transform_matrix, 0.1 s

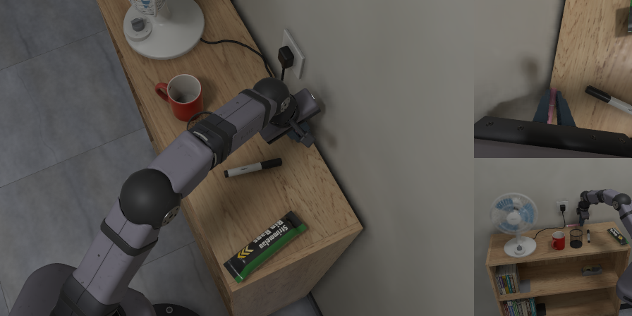R 613 -256 1108, 26 -24 -93, -69 63 -36, 16. Camera 80 -293 2202, 36 13 -92, 33 -94 0
matrix: -0.680 -0.686 0.261 0.613 -0.733 0.634 -0.244 -0.256 0.002 -0.357 -0.934 1.108; gripper: 0.016

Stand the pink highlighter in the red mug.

matrix: -0.660 -0.706 0.256 0.614 -0.750 0.598 -0.283 -0.253 0.047 -0.379 -0.924 1.138; gripper: 0.000
